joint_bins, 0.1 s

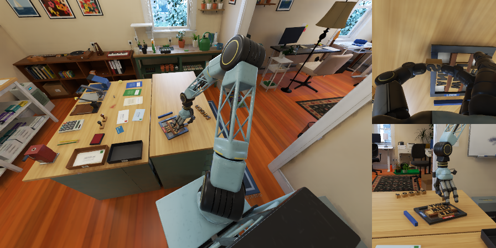R joints 42 43 33 110 -32 38 -82, 654 -157 61, -1 6 -100, -5 100 6, 32, tips 0 -29 158, 30 100 174, 0 26 160, -30 104 172. Torso joints 555. Camera 11 167 846, 60 -31 -74, -45 -89 0

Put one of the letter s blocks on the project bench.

134 129 128 125 128 130 120 28 128 128 128 128 128 128 128 128 128 128 128 128 128
